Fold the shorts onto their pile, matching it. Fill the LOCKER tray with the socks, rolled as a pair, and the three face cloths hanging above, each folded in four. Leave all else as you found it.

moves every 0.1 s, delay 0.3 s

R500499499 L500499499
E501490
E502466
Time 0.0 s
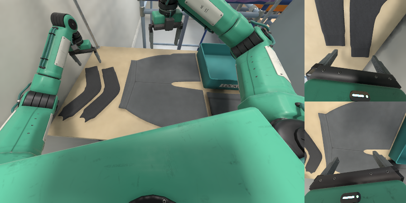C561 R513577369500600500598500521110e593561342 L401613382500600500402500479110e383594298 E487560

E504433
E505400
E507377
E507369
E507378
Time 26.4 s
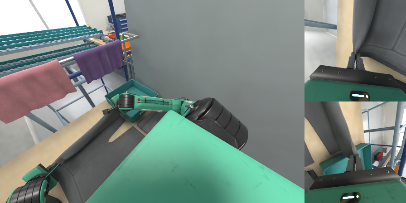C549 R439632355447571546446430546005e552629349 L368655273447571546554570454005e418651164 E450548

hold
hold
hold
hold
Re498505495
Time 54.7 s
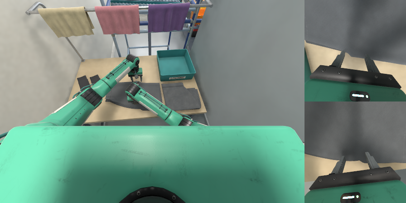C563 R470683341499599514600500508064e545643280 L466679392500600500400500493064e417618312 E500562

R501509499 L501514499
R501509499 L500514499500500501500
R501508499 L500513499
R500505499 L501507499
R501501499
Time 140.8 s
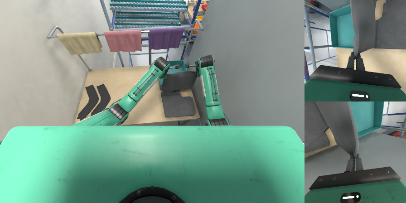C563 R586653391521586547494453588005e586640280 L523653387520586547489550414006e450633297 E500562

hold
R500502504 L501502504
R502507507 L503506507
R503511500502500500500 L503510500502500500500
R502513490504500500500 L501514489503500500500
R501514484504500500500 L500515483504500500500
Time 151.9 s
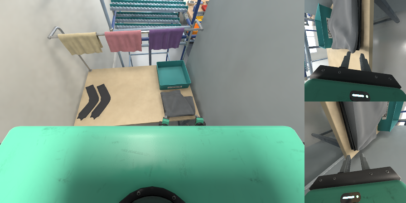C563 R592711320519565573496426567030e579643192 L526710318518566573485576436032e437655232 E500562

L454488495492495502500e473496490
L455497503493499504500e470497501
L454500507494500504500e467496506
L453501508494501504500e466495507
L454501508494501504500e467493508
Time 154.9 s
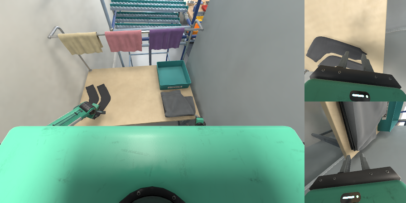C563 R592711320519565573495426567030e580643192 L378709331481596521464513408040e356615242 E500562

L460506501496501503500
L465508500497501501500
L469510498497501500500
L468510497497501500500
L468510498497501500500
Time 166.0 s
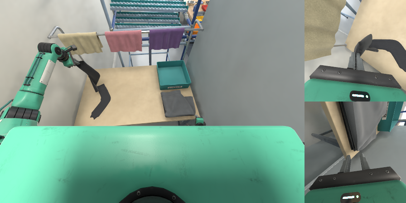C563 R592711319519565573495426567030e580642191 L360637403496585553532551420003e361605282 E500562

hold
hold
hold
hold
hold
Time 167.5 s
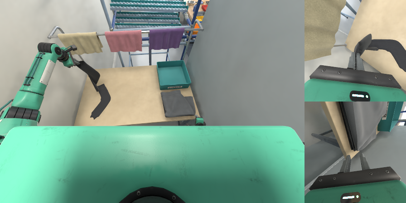C563 R592711319519565573495426567030e580642191 L360637403496585553532551420003e361605282 E500562

hold
hold
hold
hold
hold
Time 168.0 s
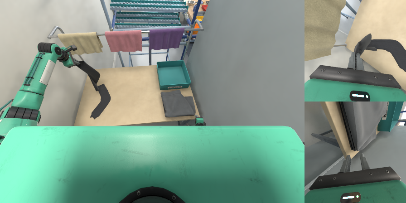C563 R592711319519565573495426567030e580642191 L360637403496585553532551420003e361605282 E500562

L502499504500505504500
L503500508499511507500
L505501510499513508500
L505500510500513508500
L505500510500513508500
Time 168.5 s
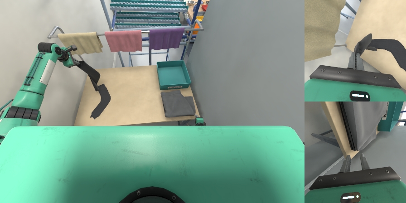C563 R592711319519565573495426567030e580642191 L360637403496585553531551420003e361604283 E500562

L504499509500513508500
L503501507499513508500
L501502505499513508500
L501503504500512508500
L501503504500512508500
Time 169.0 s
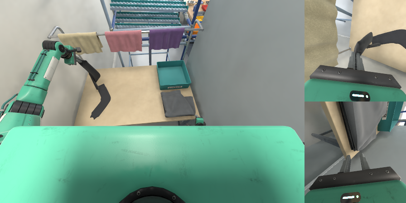C563 R592711319519565573495426567030e580642191 L362638410496585553500553415003e364603288 E500562

L502502504500512508500
L502503504499512508500
L503507500498509506500
L504509495498506503500
L504511492498504502500
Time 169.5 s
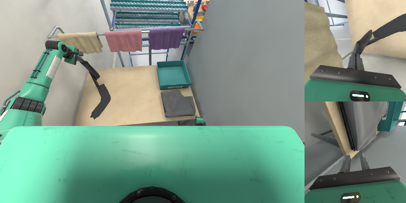C563 R592711319519565573495426567030e580642191 L362640413496585553473550418003e365601291 E500562

L503511492498504502500
L506512488497502501500
L508512483497501500500
L509511482497500500500
L509511482497500500500e495502491
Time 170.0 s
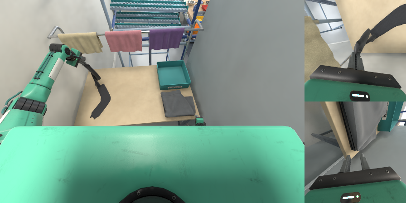C563 R592711319519565573495426567030e580642191 L363646412496586550460545420003e365602291 E500562

L509511482497500500500
L509512482497500500500
L510513482496500499500
L509514481496500499500
L508515480496500500500
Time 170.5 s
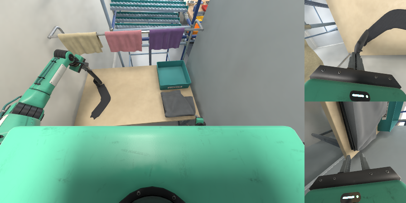C563 R592711319519565573495426567030e580642191 L367653403496589545459540418003e362604285 E500562

L508515481496501500500
L508514481496501500500
L508513482497500500500
L506508488498500500500
hold
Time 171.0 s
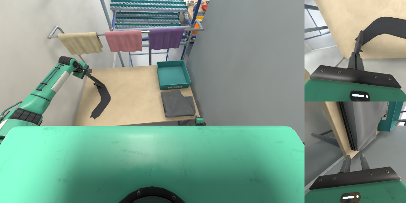C563 R592711319519565573495426567030e580642191 L371661394497592540459535416003e361607279 E500562

hold
hold
hold
hold
hold
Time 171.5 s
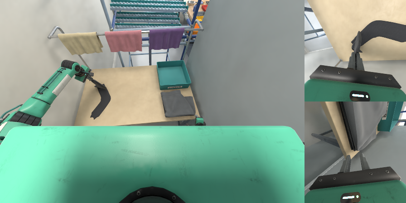C563 R592711319519565573495426567030e580642192 L374665388497593536459532415003e360608277 E500562

L504505491498500500500
L507512484497500500500
L508515481496500500500
L507514481496500500500
L506515481496500499500
L503516482496500499500
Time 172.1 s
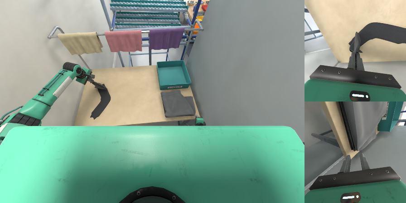C563 R592711319519565573495426567030e580642191 L375669384497594533459529414003e360608275 E500562

L502516482496500500500
L502515483497501500500e497500494
L503515482497501500500
L502515482496500500500
L502515482496500500500
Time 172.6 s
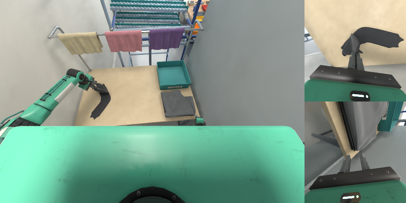C563 R592711319519565573495426567030e580642192 L377678375498596526459523412003e359610271 E500562

L502515482496501500500
L503515483496501500500
L502515483496500500500
L500516483497500500500
L497516485497501500500
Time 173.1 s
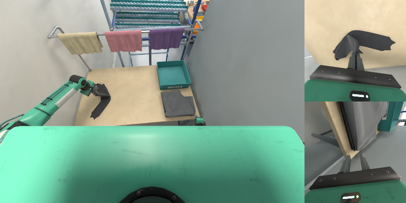C563 R592710319519565573495426567030e580642192 L378687366498598520458517411003e358611267 E500562

L495517486497501500500
L495517486497500500500
L495516486497500500500
L496516486497501500500
L495517486497501500500
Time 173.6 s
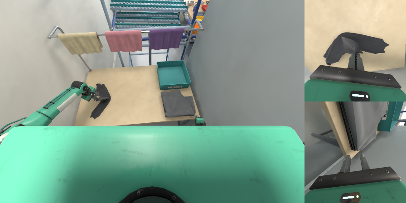C563 R592710319519565573495426567030e580642192 L376697358499599514457512410003e358613264 E500562

L495517487497500500500
L495518487497500501500
L496520486497500502500
L496521485498500502500
L496521486498500502500
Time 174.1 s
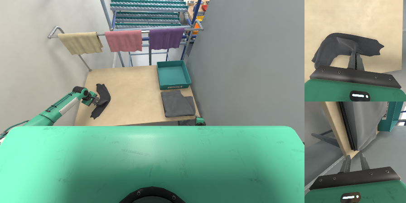C563 R592710319519565573495426567030e580642192 L373705352499600509457507410003e359615262 E500562

L495521486497500502500
L495520487497500502500
L497512492e503502502
hold
hold
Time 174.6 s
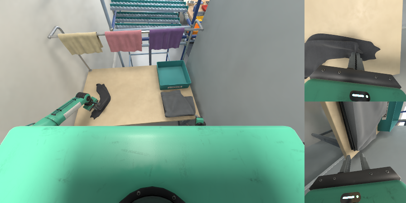C563 R592710319519565573495426567030e580642192 L370718345496600503457501410003e362619261 E500562

hold
L500507496499500497500
L499515493499500495500
L499511494499500496500
hold
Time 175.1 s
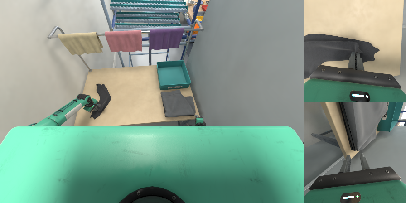C563 R592711319519565573495426567030e580642192 L369721343495600502457500410003e363619262 E500562

hold
hold
hold
L497500492501500500540
L494500486501500500540
L493499483501500500540
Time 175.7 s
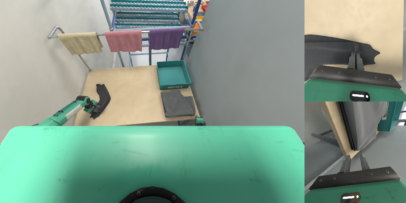C563 R592711319519565573495426567030e580642192 L369725341500600501457501410003e364621262 E500562

L494498486500500500524
L497498492
L499498497500500500500
hold
hold
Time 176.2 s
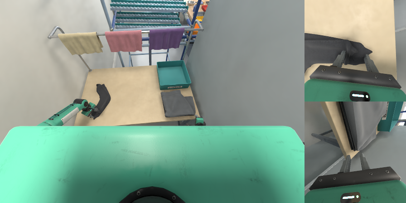C563 R592711319519565573495426567030e580642192 L366726335500600502457502410061e361619257 E500562

hold
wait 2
L502499502500500500493
L504499504
L503499503
hold
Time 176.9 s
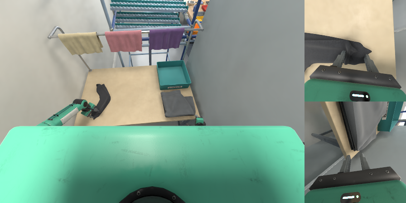C563 R592711319519565573495426567030e580642192 L366725335501600502457502410061e361619256 E500562

L501499500
hold
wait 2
L501501499
L501503499
L501503499
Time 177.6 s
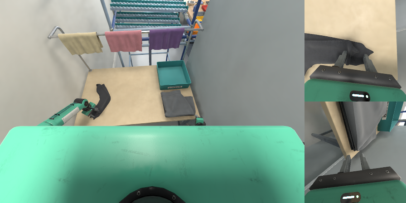C563 R592711319519565573495426567030e580642192 L367726336501600502457502410054e362620257 E500562

hold
hold
L502501501500500500488
L503501504
hold
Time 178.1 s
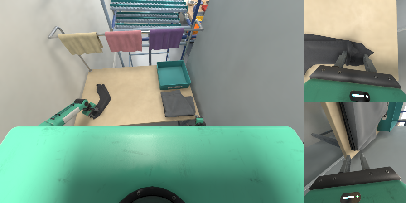C563 R592711320519565573495426567030e580643192 L366726336501600502457502410054e362620258 E500562

hold
hold
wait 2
L503501502500500500488
L504501504
hold
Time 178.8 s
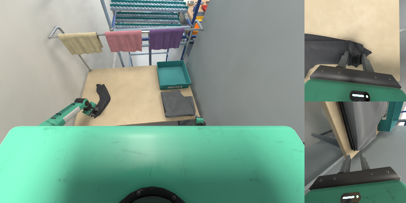C563 R592711320519565573495426567030e580643192 L367726338501600502457502410042e363621259 E500562

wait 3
L501501499
hold
hold
L502501501499500500490
L503501503499500500490
L503501502500500500496
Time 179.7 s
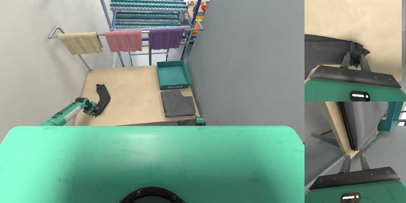C563 R592711320519565573495426567030e580643192 L368726339501600503457503410030e363621260 E500562

hold
hold
hold
hold
hold
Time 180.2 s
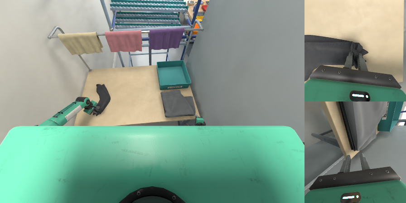C563 R592711319519565573495426567030e580643192 L368726340501600502457503410017e364621260 E500562

L502501501499500500492
L503501504499500500492
L502501503500500500495
hold
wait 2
R498493497501501501530 L504487502501501501500
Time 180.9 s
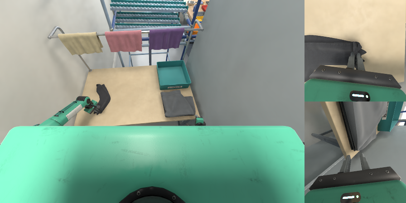C563 R592711319519565573495426567030e580642192 L369726342501600502457502410006e365622262 E500562

R496487495502502503500 L507472506502502502500
R494484494502503504500 L508464508503502501500
R494484493501503504500 L508464509504502501500e485484497
R494484494501503504500e490498492 L509465511504502501500
R495485494501504504500e489497492 L510466514504503501500
R494485495502504504500e491496492 L511468515504503500500
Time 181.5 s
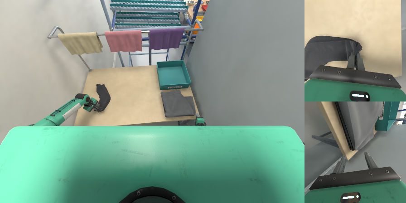C563 R590706318519565574500425566060e579641189 L371717344500600505454504411006e361618260 E500562

R494485495502503504500e492497492 L511468516505502500500
R493486497501501503500e493498495 L511467516505503501500
R492487501502500502500e495500498 L511466514505503501500
R491489505503499500500e497501501 L511466514504503501500
R490491507503497499500e498503503 L512467515504503501500
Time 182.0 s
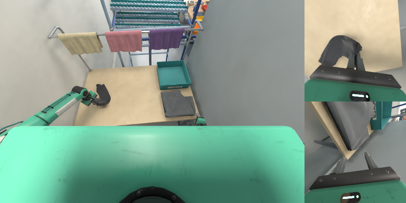C563 R587698315519564574510424564060e574640184 L376699352499599513450511414006e356611260 E500562

R489491508502497500500e498503504 L512467515505503501500
R489491508502497500500 L513467515505503500500
R489491508503497499500 L515466515505506500500
R490491507503497499500 L519467513505509500500
R489491507503497499500 L520467513505510500500
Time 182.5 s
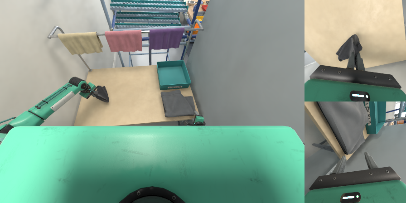C563 R581692318516562577508421561060e572640184 L382682360498598521445517418006e354607263 E500562

R489491508502497499500 L520466513505510500500
R489490508502497500500 L521466513506510500500
R490490508503497500500 L521466513506510499500
R490491507503497499500 L520465513505510499500
R490491507503497499500 L520465514505510500500
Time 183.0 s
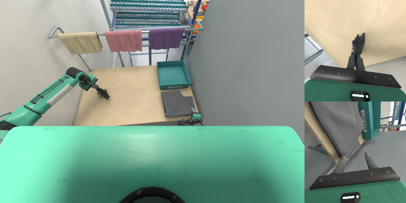C563 R575687323513558581504418558060e571641187 L392664368502595530434524429006e353604267 E500562

R489491508503497499500 L521465514505510500500
R489491508502497499500 L521467513505511500500
R489491507502497500500 L517477509506513502500
R490491507503497500500 L513487505506514505500
R489490507503497499500 L511491503506515506500
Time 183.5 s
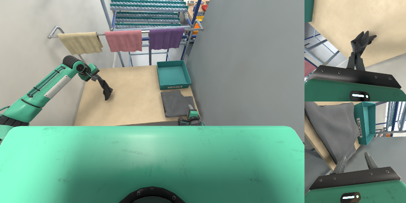C563 R569683328509553584499416554060e571643189 L402646376509592538422530445005e355602272 E500562

R489490507503497499500 L511491503506516506500
R489491508502497500500 L510491504505515505500
R489491508502497500500 L510491504505515505500
R489491507503497499500 L511492504506515506500e499494505
R490491506503498499500 L510492503506514506500e499494504
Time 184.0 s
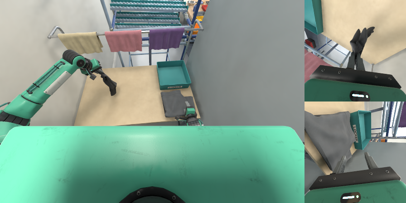C563 R562678332505549587495413550060e571644192 L409638380513588545409528471005e355601275 E500562

R494494504502499500500 L507493501504509503500
R498497501501499500500 L503497499501504501500
hold
hold
hold
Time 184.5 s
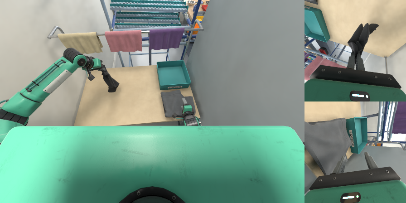C563 R557674336502546589492412546060e570646195 L413634382516586549402521495005e355598277 E500562

hold
R502500498
R503501498
R503500499
hold
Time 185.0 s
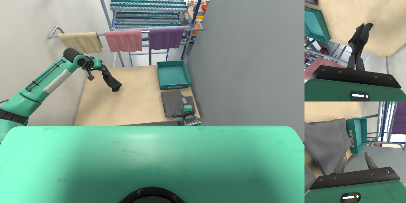C563 R557674336502546589492411546060e571646195 L414634382517586549402521497005e355598277 E500562

hold
hold
hold
hold
hold
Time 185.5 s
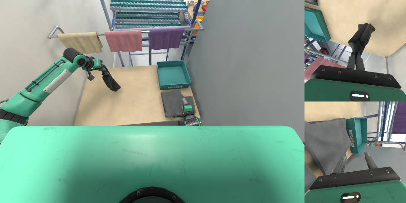C563 R557674336502546589492411546060e571646195 L414634382517586549402521497005e355598277 E500562

R496496502502499500500 L506496501502506503500
R490492506503498500500 L510492502505513505500
R488491508503497499500 L512491503506516506500
R489491508503497499500 L511491503506515506500
R489491508504497499500 L511491503505515506500
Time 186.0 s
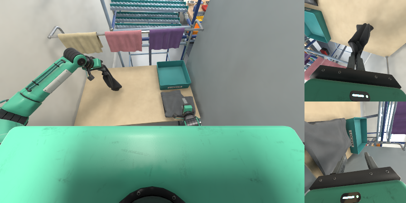C563 R556673337501545589491411545060e571646196 L414634382517585549402519500005e355598278 E500562

R489491507504497500500 L511491503505515506500
R489491507504497500500e495503508 L511491503506515505500
R489491507503497499500 L512492503506515505500
R488491507503497499500 L511492503506515506500
R489492507504497500500 L510491503505516506500
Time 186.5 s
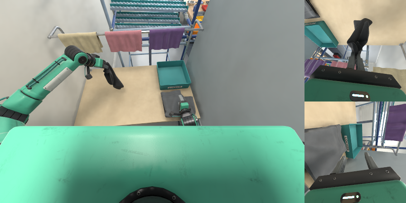C563 R550669341497539592488408538060e570648199 L420630384523582552405507530005e355597280 E500562

R489492508504497500500 L511491503505516506500
R489491508504497499500 L512491502506515506500
R489490507504497499500 L510493502507514507500
R489490506503497500500 L508495501508514508500
R489490507503497500500 L508497500508514508500
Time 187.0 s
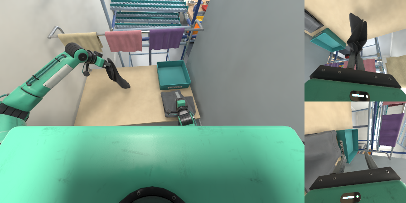C563 R543665346493533594485406532060e568649204 L425626387530580553418494556005e356596282 E500562

R489491507504497499500 L508497500508514508500
R489492507504497499500 L508496501508514508500
R489491508503497500500 L508496501508514509500
R489490507503497500500 L509497500508513509500
R489491506504497499500 L509497500508513508500
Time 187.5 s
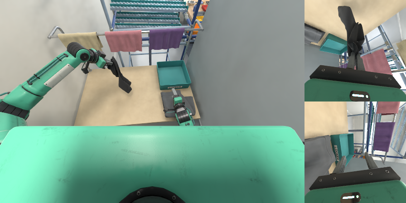C563 R537660351488527596481405525060e568651208 L430624388533576555437474573005e356595284 E500562

R489491506504497499500 L508496500508514508500
R489492506503497499500 L508497500508514508500
R490492506503497498500 L508497500508514508500
R490492505503497497500 L508496501508514509500
R490493505503496497500 L508496501508514509500
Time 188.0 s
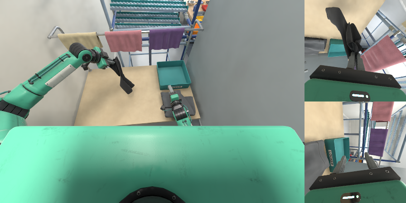C563 R530655355483521596479404517060e568652213 L434623389536573558463454581005e356593285 E500562

R490493505503496497500 L509497500508514508500
R490492505503497497500 L509497500508513508500
R490492505503497498500 L509497500508513508500
R491492505503496498500 L509497500508514508500
R491493504503496497500 L508497500508514508500
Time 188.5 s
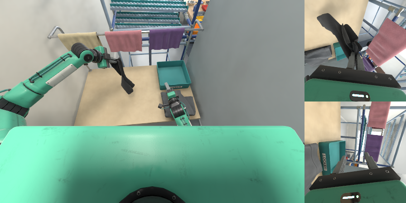C563 R524651359478517596473404511060e569653219 L438622389540571559493439579005e357592286 E500562

R491493504503497497500 L509497500508514508500
R491492505503497497500 L509497500508514509500
R490492504503496498500 L508497500508514509500
R491493504503497498500 L508497500508513508500
R495495502 L506498499505508504500
